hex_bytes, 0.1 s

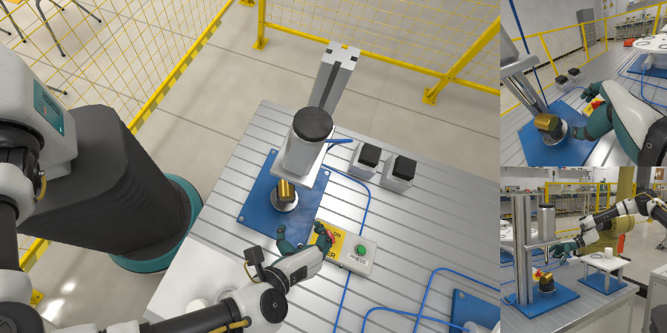R 112 581 116, 10 63 77, 99 -13 -2, 63, tips 15 8 124, 23 86 125, 6 86 125, -10 40 65, -21 40 59. Camera 716, 0 90 43, 100 0 0

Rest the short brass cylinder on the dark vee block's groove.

8018037F680080080057F800800800800800800800800800800800800800800800
